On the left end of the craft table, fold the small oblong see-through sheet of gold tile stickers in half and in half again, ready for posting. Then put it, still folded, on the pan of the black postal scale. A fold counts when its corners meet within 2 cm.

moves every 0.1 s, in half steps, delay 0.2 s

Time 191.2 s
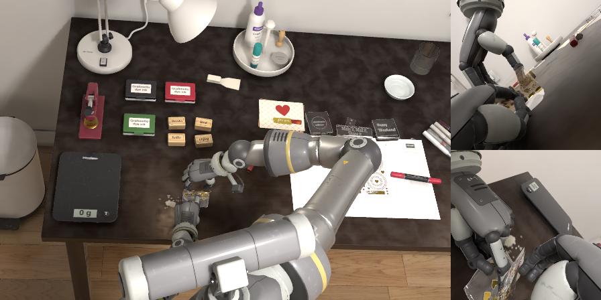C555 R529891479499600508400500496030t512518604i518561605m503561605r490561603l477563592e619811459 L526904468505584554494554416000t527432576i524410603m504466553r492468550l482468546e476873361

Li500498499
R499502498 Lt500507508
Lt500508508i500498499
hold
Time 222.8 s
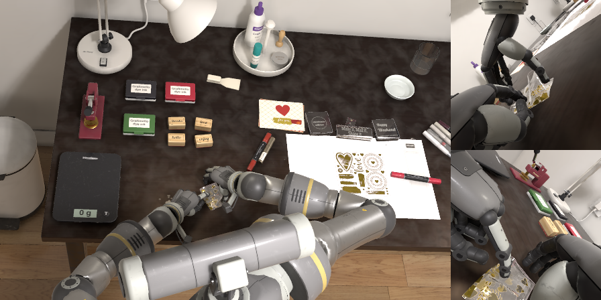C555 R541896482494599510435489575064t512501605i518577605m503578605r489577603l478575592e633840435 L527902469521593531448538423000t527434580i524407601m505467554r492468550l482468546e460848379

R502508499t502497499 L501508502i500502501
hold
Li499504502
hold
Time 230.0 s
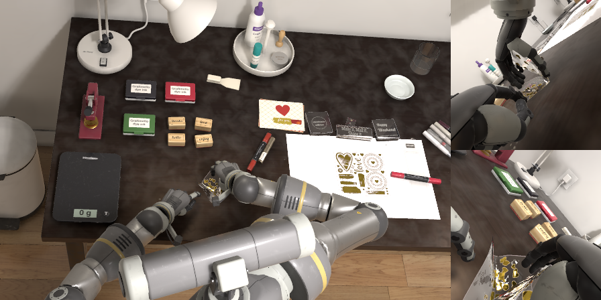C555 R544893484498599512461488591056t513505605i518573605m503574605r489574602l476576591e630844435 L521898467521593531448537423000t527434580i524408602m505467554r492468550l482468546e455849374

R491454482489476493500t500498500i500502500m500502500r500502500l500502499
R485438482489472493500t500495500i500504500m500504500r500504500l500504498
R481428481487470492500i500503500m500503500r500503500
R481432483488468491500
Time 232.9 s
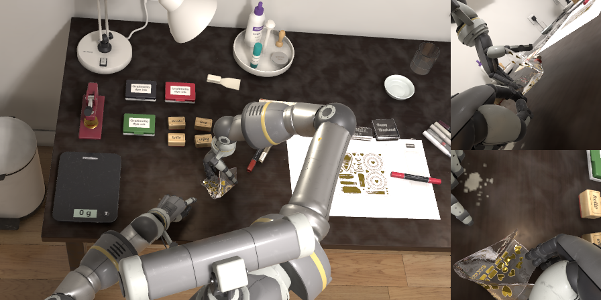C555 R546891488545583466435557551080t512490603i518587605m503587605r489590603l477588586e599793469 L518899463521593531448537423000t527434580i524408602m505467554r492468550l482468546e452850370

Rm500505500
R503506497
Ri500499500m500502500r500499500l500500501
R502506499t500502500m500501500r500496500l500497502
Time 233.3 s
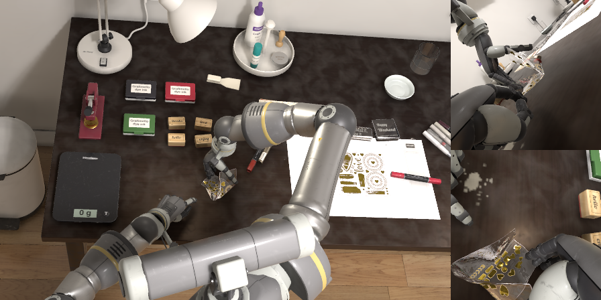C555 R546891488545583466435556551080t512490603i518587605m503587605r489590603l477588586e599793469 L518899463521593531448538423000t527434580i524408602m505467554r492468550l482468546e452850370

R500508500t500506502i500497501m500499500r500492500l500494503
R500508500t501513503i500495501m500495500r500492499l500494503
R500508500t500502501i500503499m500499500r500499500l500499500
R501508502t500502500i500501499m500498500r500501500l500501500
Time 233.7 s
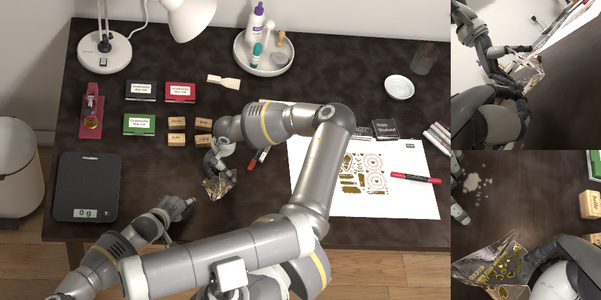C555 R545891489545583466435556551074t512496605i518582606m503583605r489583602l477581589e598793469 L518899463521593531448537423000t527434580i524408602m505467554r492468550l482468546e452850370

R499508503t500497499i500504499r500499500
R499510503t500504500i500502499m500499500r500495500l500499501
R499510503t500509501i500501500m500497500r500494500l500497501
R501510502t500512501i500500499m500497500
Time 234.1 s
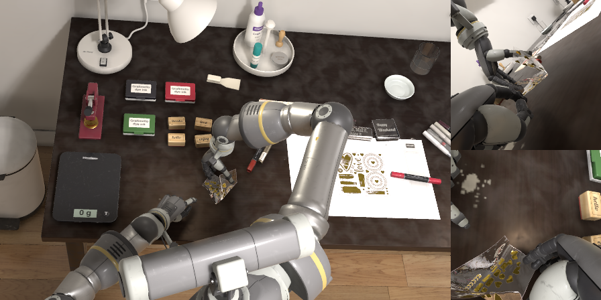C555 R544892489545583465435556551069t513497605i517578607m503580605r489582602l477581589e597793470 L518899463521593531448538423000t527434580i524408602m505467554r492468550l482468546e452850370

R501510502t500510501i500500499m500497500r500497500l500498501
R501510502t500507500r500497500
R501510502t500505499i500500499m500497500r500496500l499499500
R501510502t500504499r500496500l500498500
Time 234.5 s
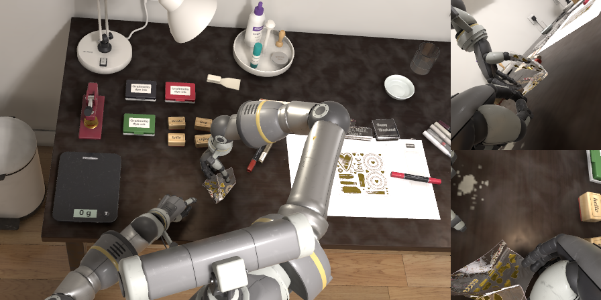C555 R543893490545583465435556551053t513509606i517573606m503576605r489577602l477576591e595794470 L518899463521593531448537423000t527434580i524408602m505467554r492468550l482468546e452850370

R501510502t500505499i500499500m500496500r500495500l500496500
R501508502t500508498i500495500m500493500r500493500l500494500
R501508502t501510498i500494499m500492500r500491500l500491500
R502508499504500505500t500507498i500495499m500493500r500490500l500491500
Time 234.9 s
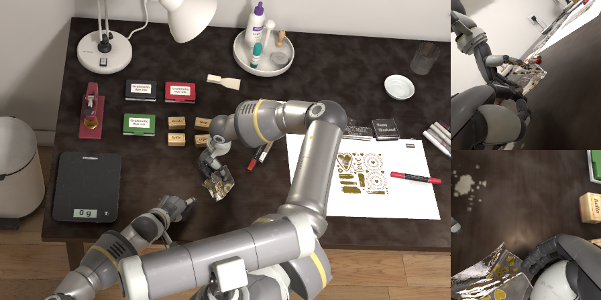C555 R542893491545583465435556551041t513515605i518568606m503570605r489571602l477572592e593794471 L518899463521593531448538423000t527434580i524408602m505467554r492468550l482468546e452850370

R505506496512500515500t500502500m500495501r500491500l500492500
R507506495516500520500i500499500m500496500r500493500l500494500
R505504496516500522500t500498500l500496500
R503504497510500516500t500498500m500498500r500497500l500497500
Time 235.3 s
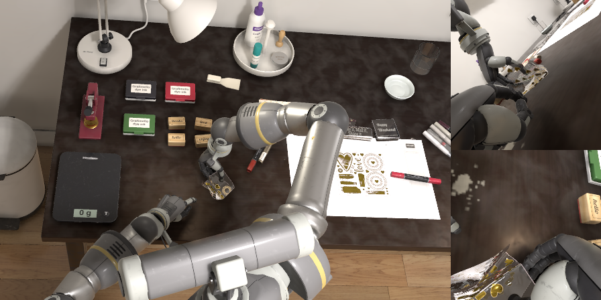C555 R543895491537589472430546554026t513522604i518561604m503561605r489559602l477561592e599795469 L518899463521593531448538423000t527434580i524408602m505467554r492468550l482468546e452850370

R501502497504500505500l500498500
hold
Rt500499501i500501501l500499500
Rr500499500
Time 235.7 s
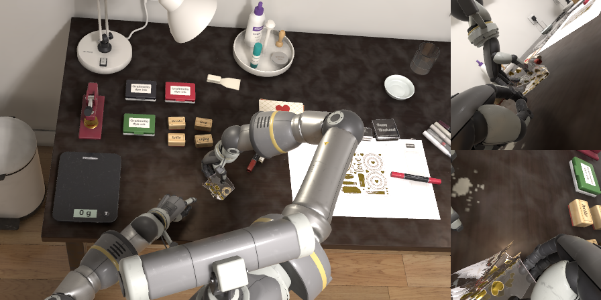C555 R543895490531592476427539557027t513520604i518560604m503559605r489556602l477558592e604797467 L518899463521593531448537423000t527434580i524408602m505467554r492468550l482468546e452850370

R504502499505500507500t500498500i500502500m500502500r500502500l500502500
R509506495512500517500t500494500i500505500m500506500r500508500l500507501
R511506494516500522500t500492500i500508500m500509500r500512500l500512500
R509508495519500523500t500492500i500508501m500508500r500510500l500510500
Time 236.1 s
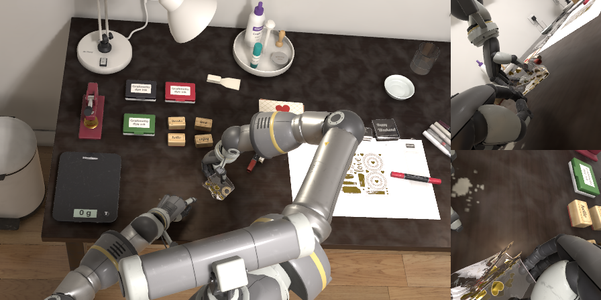C555 R543896490527594479426534558029t513519604i517561605m503560605r489557602l477558592e609799465 L518899463521593531448538423000t527434580i524408602m505467554r492468550l482468546e452850370

R505510496519500525500t500495500i500508500m500507500r500506500l500507499
R505512496519500525500i500508501
R505512496516502522500i500508501m500504501l500501500
R505512496512502517500t500500501
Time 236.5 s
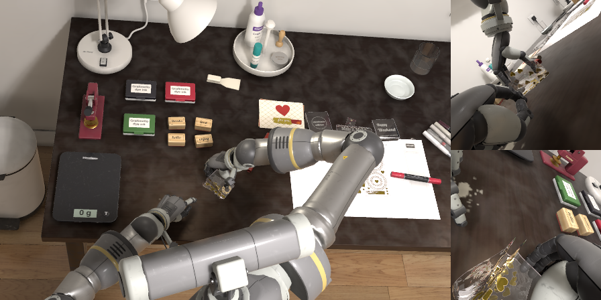C555 R544897490507600495421508561044t513510604i517566605m503568604r489568602l477571592e622809456 L518899463521593531448537423000t527434580i524408602m505467554r492468550l482468546e452850370

R504508499512500515500t500497500i501509500m501505501r500503500l500502500e522518477
R502504499515500518500t500499500i501505500m501502501r500501500l500501500e526524472
R504504501516500522500t500496500i500502500m500502500r500504500l500504500
R506502500516500522500i500499500l500502500
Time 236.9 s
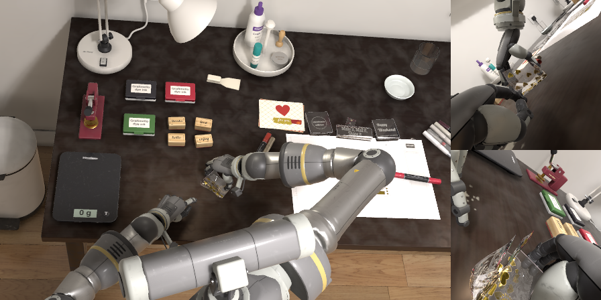C555 R543897489495600504421493562053t512508604i518574606m504572606r489570603l477572592e628814451 L518899463521593531448538423000t527434580i524408602m505467554r492468550l482468546e452850370

R504502501519500523500t501495500i500502500m500503499r500506500l500504499
R504502501519500525500t501497501i500499500m500501500r500502500l500501500
R506502498520500527500t501495500i500503500m500503500r500504500l500503499
R508502497520500527500l500502499
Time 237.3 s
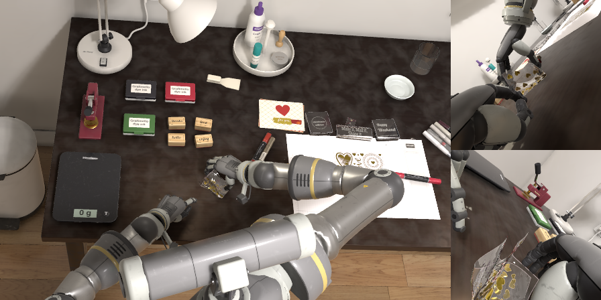C555 R543895490478596517424473559059t512503604i518575606m504574605r489575603l476576591e636826439 L518899463521593531448538423000t527434580i524408602m505467554r492468550l482468546e452850370

R506506498515502518500
hold
R501510502503500503500l500503499
Rt502497500
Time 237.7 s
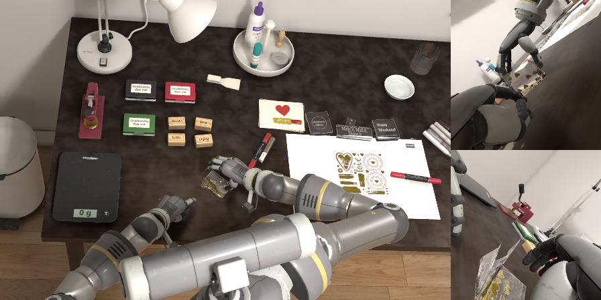C555 R544893489465590527429456555063t512502604i518577606m503577605r489577603l477575592e638836428 L518899463521593531448538423000t527434580i524408602m505467554r492468550l482468546e452850370

Rt502500501m500499500l500501500
R503512503501508504500t501501501m500500499r500497500l500499501
R507514502501514504500t501507500i500498500m500499500r500495500l500496501
R507516502500520500500t501511500i499495500m500498500
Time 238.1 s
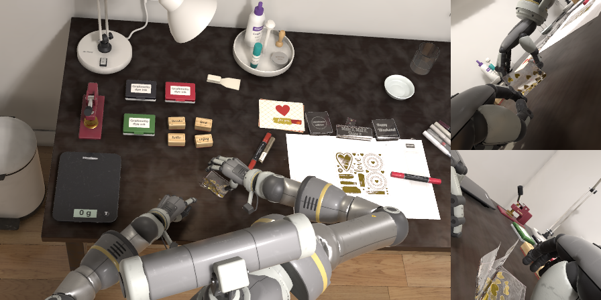C555 R544893489465589528431455556062t512502605i518577606m503576605r489577603l477577591e638838426 L518899463521593531448538423000t527434580i524408602m505467554r492468550l482468546e452850370

R506516504497526497500t501509500
R506514504493528492500t501509499i500493500m500494500r500495500l499498499
R505512502489528487500t500508499i500493500m500493500r500494500l499497499e488520502
R502512506483520481500t500507499i500492500m500492500r500493500l500495499e488490538
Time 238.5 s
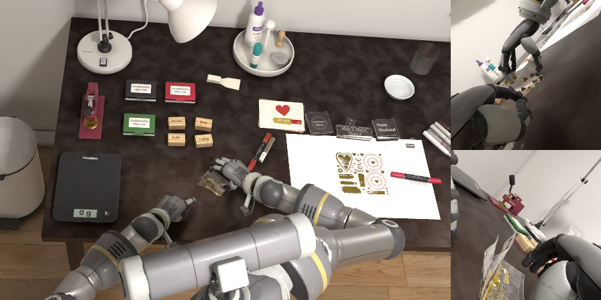C555 R545894489471591531439458567046t513515604i517573606m504574605r489572603l478571593e637846421 L518899463521593531448537423000t527434580i524408602m505467554r492468550l482468546e452850370

R498510507477508476500t499491501i500499500m500498500r500499500l500501499
R496510508474502475500t499486501
R496512506473500478500t499483501m500501500
R499514504474500481500t499484501l500501500
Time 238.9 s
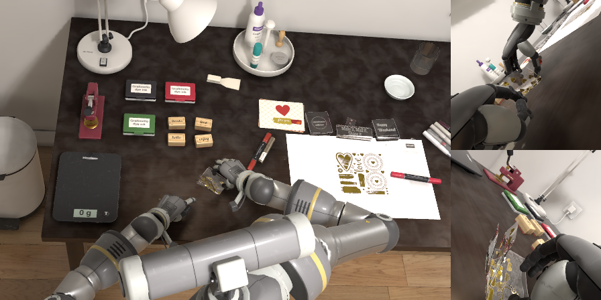C555 R546896490489597520442477578033t513521603i517566606m504567605r489567603l477568592e634839433 L518899463521593531448538423000t527434580i524408602m505467554r492468550l482468546e452850370

R503514501480500486500t500484501
R504512499488500491500t500486500
R504512499
hold
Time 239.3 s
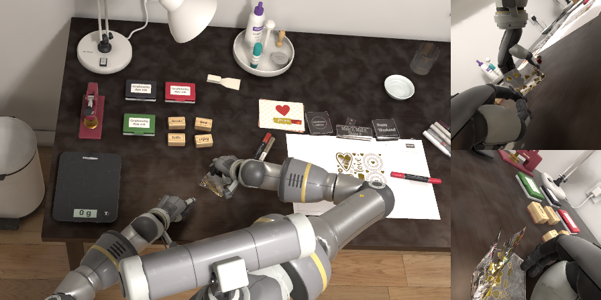C555 R545897490501600503440498580047t512508604i517568606m504568605r489568603l477570591e630830444 L518899463521593531448538423000t527434580i524408602m505467554r492468550l482468546e452850370

Rt501505501i500498500m500499500r500497500l500496500
Rt501512500i500495500m500498500r500494500l500494500
R500508500494500496500t501515499i500494499m500497499 L502502499
R499506503488500491500t502515499 L506504500
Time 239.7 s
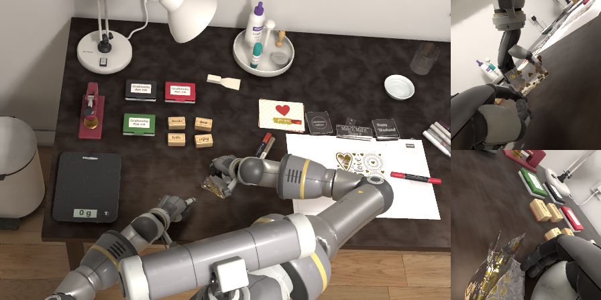C555 R546897490502600503440499580047t512507604i517566606m504567605r489565603l477567592e630830444 L518899463521593531448538423000t527434580i524408602m505467554r492468550l482468546e452850370

R499504503485500488500t501509499i500494499m500496499r500496500l500496500 L507502502
R503502501483500487500t500502500m500496500r500495500l500495500 L509496501
R501502504482492485500t500499500l500495500 L511496502
R502502506482482485500i500498501m500498501r500496500l500496500 L513496506
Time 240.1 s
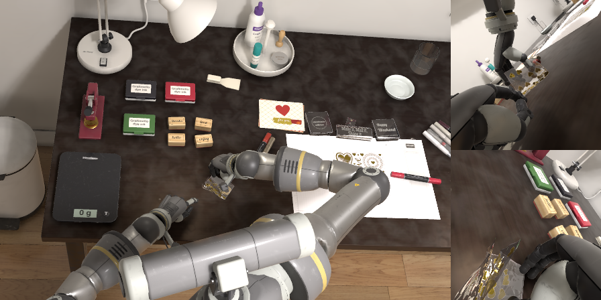C555 R545897491511599491440514579028t513520604i517560604m504562604r489559603l477561591e626826450 L520899463521593531448538423000t527434580i524408602m505467554r492468550l482468546e453851370

R502502506488474491500t500498501m500498501l500497500 L514496510
R504504505497470499500t500496501i500505501m500501501r500503500l500504500 L517496511
R507506502506474506500t500493501i501510501m500506500r501507500l501509500 L517498513
R507508502510484511500t500493500i501514500m500509500r500512499l500511500e507444508 L514498514
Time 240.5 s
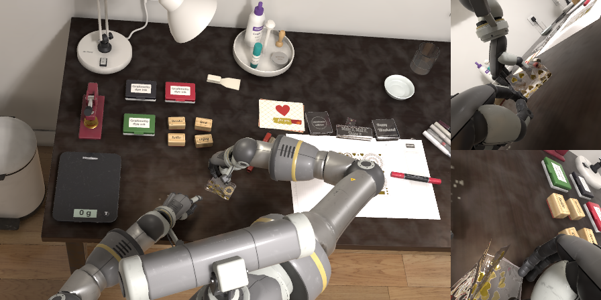C555 R546896492518598488429521567028t513518604i517558605m504560605r489557603l477558592e624823453 L523898465521593531448537423000t527434580i524408602m505467554r492468550l482468546e455851372

R504508501507492508500i500514500r500507500e504466505
Ri500513500m500506500r500505500l500504500e499492503
Ri500511500r500502500
hold
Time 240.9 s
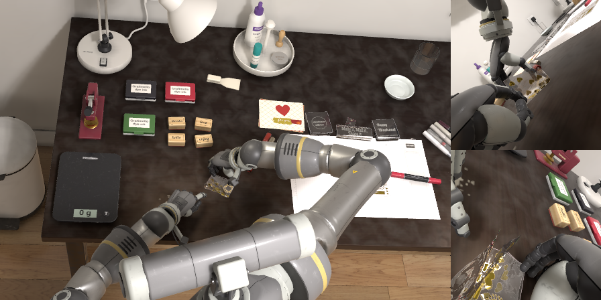C555 R547896492513599494423513562043t513511604i517567604m504568605r489567602l477569592e624815454 L525898466521593531448537423000t527434580i524408602m505467554r492468550l482468546e457851374

Ri501509501
R501502502500500500500
Ri501506501m499500500
R500504500m500498500
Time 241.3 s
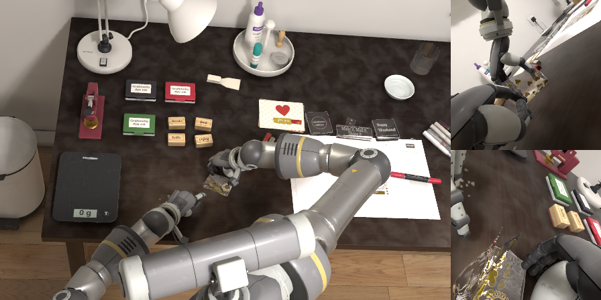C555 R546896492512599495423513562048t513511604i518572605m504571605r489568602l477570592e624814454 L525898466521593531448538423000t527434580i524408602m505467554r492468550l482468546e457851374

Ri500502500m500497500
Ri500501500
Ri500499500
R503506501503500501500i500498500 L503502501
R504510501506500506500 L508506504
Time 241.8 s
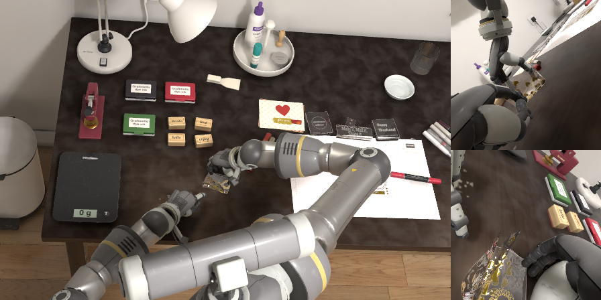C555 R546896493512599495423513562047t513511604i518573605m503568605r489568602l477570592e624814454 L525898466521593531448538423000t527434580i524408602m505467554r492468550l482468546e457851374

R503512497508500512500i500497500e481440519 L511506507
R504516494510500516500e484452516 L514506510
R506514494508500512500i500498501 L515506514
Ri500498501 L514506516
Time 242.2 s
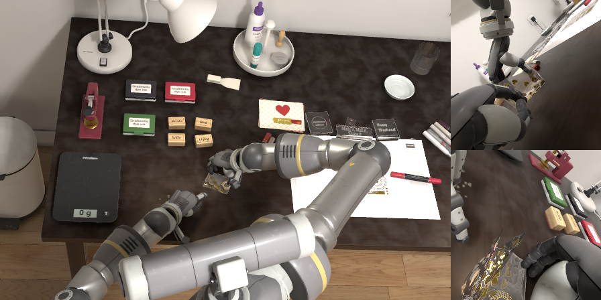C555 R546897493503600502422501563045t513511604i518570605m503568605r489568602l477570592e621805457 L527898468521593531448538423000t527434580i524408602m505467554r492468550l482468546e459851375

L514504521
R503512497498500501500i500497500 L512504523e521508516
Re504506499 L512502523e522510514
Rt500499501 L509502525e522504514
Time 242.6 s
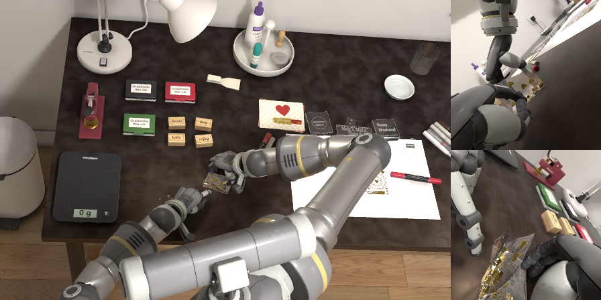C555 R546897493501600504422499563045t512511604i518569606m503568605r489568602l477570592e621803458 L530899471521593531448538423000t527434580i524408602m505467554r492468550l482468546e464852378

Ri500497500 L505498521
R505512496i500497500 L505502515
L501502510
Rt501497500i500497499
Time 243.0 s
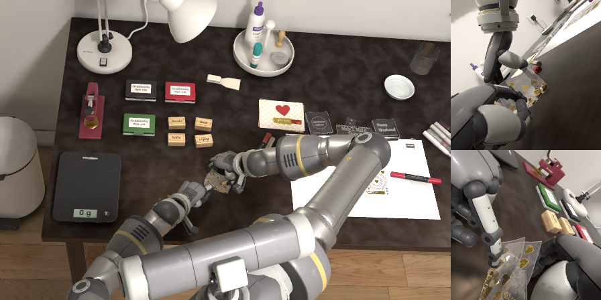C555 R546897493501600503422499563043t512512605i518568606m503568605r489568602l477570592e621803457 L532899475521593531448537423000t527434580i524408602m505467554r492468550l482468546e468851381

hold
Rt501496500
Ri500501500
R502510499497500497500t501493500i500504500m500502500r500502500l500502500
R502506499492500488500t501491500i500505500m500503500r500503500e507528495
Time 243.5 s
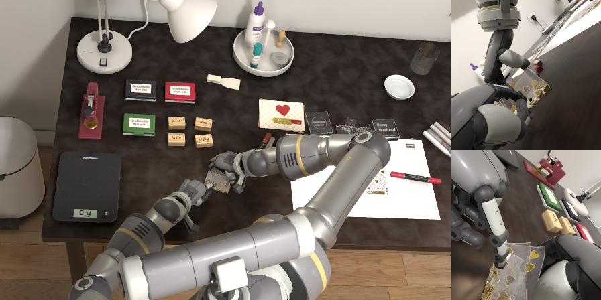C555 R546897492502600503422499563041t512513604i517566605m503568605r489568602l477570592e621803458 L532900476521593531448538423000t527434580i524408602m505467554r492468550l482468546e468851382

R504504499488500485500t500494500m500502500r500502500
R505506496490500489500t500497500i500508501m500504500r500504500l501502500
R506506494t499500500m500503500r500503500l500503500
R508508493499500498500t500497500i500512500m500506500r500505500l500503500
